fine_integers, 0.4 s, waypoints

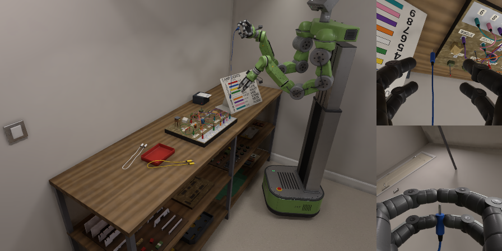R 580 53 687, 67 66 34, 14 -56 82, 0, tips 18 -7 129, 18 4 129, -18 12 130, -18 -11 130. L 529 14 253, 56 -12 -82, 20 98 0, 59, tips 18 38 146, 18 -38 147, -18 -37 147, -18 38 147. Base. Camera 745 1927 921, 9 -88 -47, -100 -10 0
58017,5277,68735,10275,13393,23843,0,1845,-720,12946,1842,358,12935,-1842,1190,12970,-1842,-1089,12994,52902,1442,25284,2563,25204,-840,5941,1832,3768,14641,1842,-3772,14672,-1842,-3749,14659,-1842,3754,14655,0,0,0

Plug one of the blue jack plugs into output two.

57946,5128,68774,10267,13384,23851,0,1845,-158,12594,1842,-686,12250,-1842,114,12396,-1842,48,12315,52855,1331,25309,2571,25201,-820,6002,1832,3794,14644,1842,-3760,14661,-1842,-3785,14662,-1842,3789,14658,447,1029,-87
